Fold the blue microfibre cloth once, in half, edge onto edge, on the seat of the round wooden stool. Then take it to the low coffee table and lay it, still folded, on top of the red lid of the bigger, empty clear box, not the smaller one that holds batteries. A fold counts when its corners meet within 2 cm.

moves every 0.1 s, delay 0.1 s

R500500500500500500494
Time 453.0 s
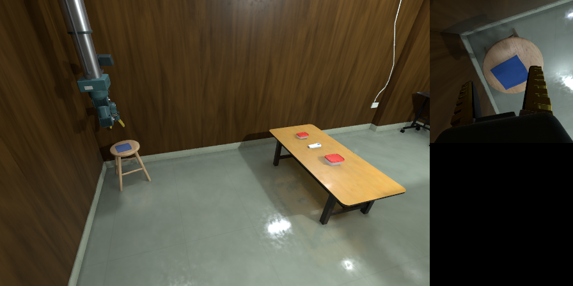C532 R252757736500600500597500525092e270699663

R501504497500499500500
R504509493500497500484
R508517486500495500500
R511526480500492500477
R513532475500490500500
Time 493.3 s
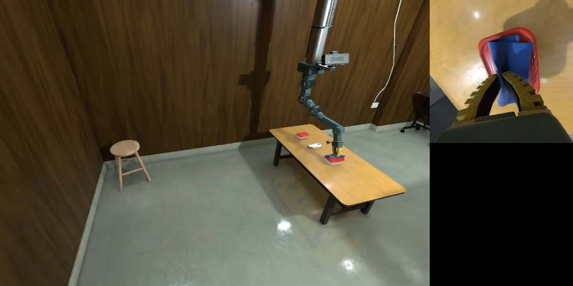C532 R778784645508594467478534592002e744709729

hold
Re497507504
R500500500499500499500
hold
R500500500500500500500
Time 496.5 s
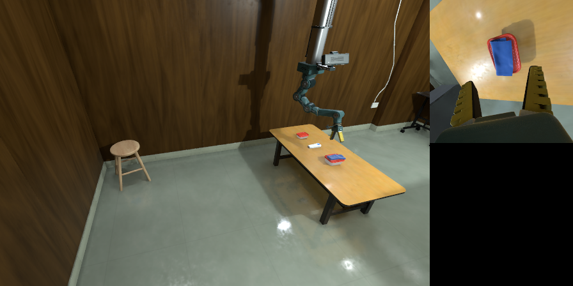C532 R775752659508594467478534591092e735707744

R498511505506501502485
R497519508511502502500
R495525511515503502485
R495527512516503503500
R495527513516502503483
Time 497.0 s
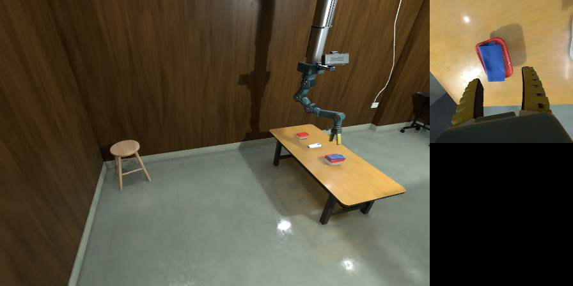C532 R773761663504599484481516597067e738706739

R495528513517503503500
R495528513517503503485
R495526512516503503500
R495524511515502503492
R496519509512502502500
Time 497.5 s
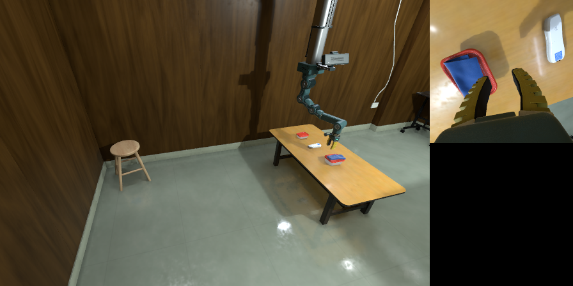C532 R770777671497598518486482597041e743705728

R498512506508502501500
R499506503
R500502501
hold
hold
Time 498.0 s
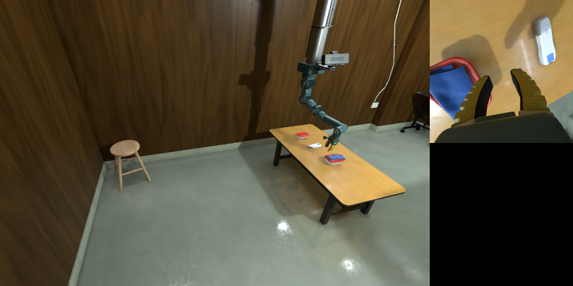C532 R769781672497597525488475596041e745705725

R501503497
R502507493
R503510491500501500500
R504510491
R503509494500501500500
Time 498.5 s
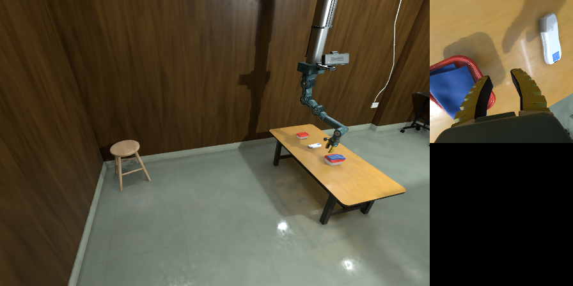C532 R771785669497597526489474596041e747704721

R501507496
R500504495500500500500
R499501494
R499499492500499500500
R498500492500498500500
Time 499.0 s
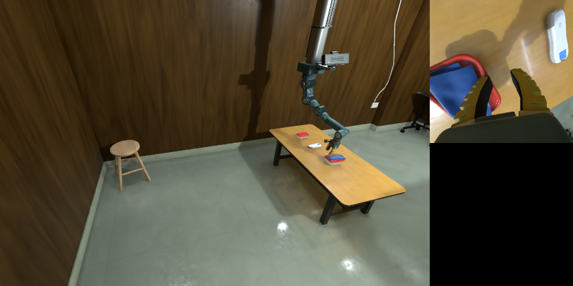C532 R771786666497596526489474596041e749703717

R498500493500497500500
R498500494499497500500
R498500495499497500500
R498500498500498500500
R499496502500499500500
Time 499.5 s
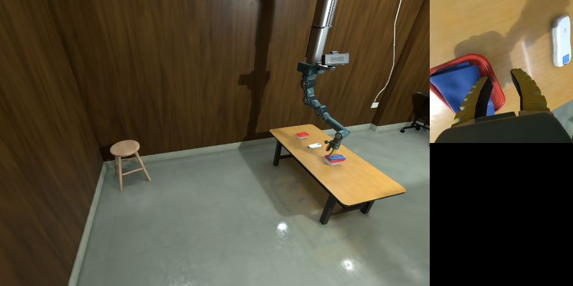C532 R770786663496597526484474595041e750701714

R498491508
R496488514
R496487516
R497488513
R498491510
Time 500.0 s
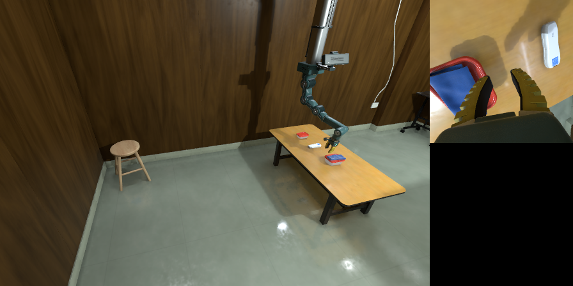C532 R768780669496597525484475595041e746704723

hold
R499499502
hold
hold
R500498508498500500505
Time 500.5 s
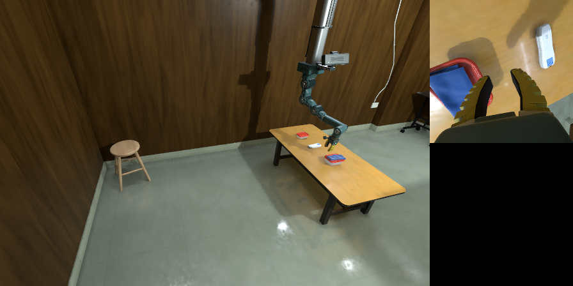C532 R768779671495597525484474595041e745704724

R500495517495500499518
R500493530492500498500
R500491538489500498518
R500489544487500498500
R500488546486500498518
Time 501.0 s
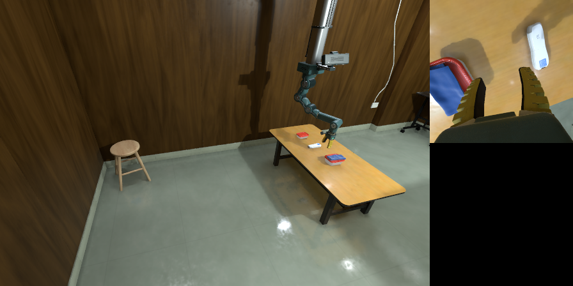C532 R768775687498600508484492598074e732709747

R499488544486500498500
R499488541488500498510
R500490531491500498500e464497523
R500493520494500498500
R501497510497500499500
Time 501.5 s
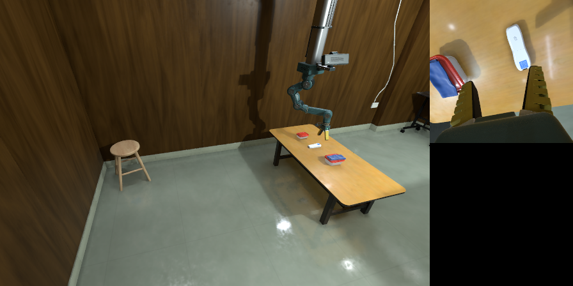C532 R767769706502599487484513598092e712707764

hold
hold
hold
hold
hold
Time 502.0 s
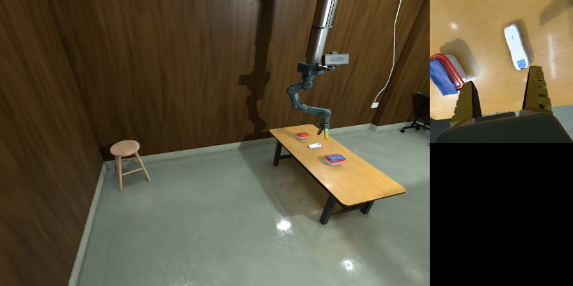C532 R768769707502599487484513598092e711707765

hold
hold
hold
hold
hold
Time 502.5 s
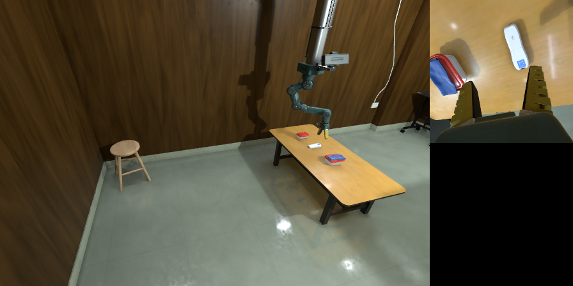C532 R768769707502599487484513598092e711707765

done
